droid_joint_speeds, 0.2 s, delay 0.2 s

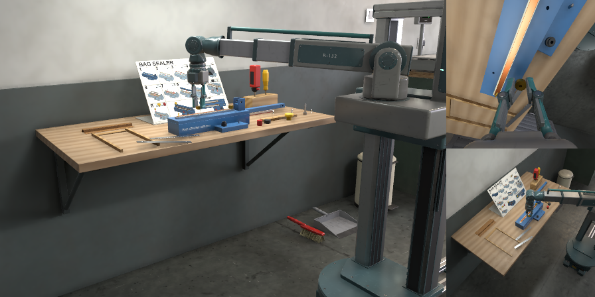R joints 55 94 114 114 0 -94 -82, 441 -563 936, -1 0 -100, -45 89 0, 21. Torso joints 630. Base. Camera 1324 870 1227, -55 -79 -27, -82 57 -1

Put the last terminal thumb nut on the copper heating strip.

[-0.07, -0.01, 0.046, 0.047, -0.02, 0.00, -0.34, 0.89, 0.000, 0.000, 0.000, 0.00]
